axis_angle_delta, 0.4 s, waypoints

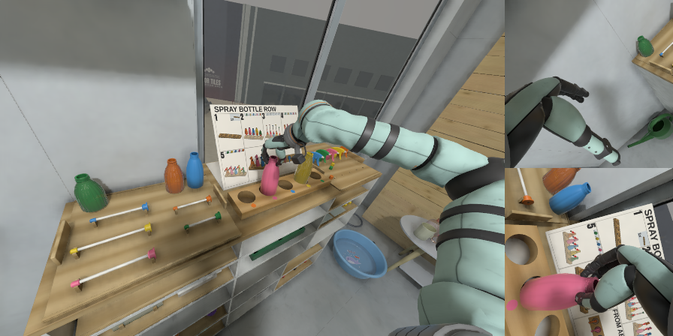R 559 -363 154, 14 -29 -95, 91 41 1, 21, tips 9 24 103, 19 56 105, 3 59 105. L 409 376 334, 0 0 -100, -100 0 0, 81, tips 13 10 103, 18 -89 104, 3 -90 105. Base. Head -31 19. Camera 222 -44 417, 68 -49 -54, -50 -85 15

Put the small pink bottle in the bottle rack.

right position: 0.0 -0.4 -0.4; rotation: -0.01 1.00 -0.07 0.8; gripper: 0.5; thumb: 0.5 1.0 -0.2; index: -0.2 -0.8 -0.2; middle: 0.1 -0.7 -0.1
left position: 0.1 -0.3 0.2; rotation: 0.50 0.75 0.44 0.2
base: 0.0 0.0 0.0
head: 0.2 0.0
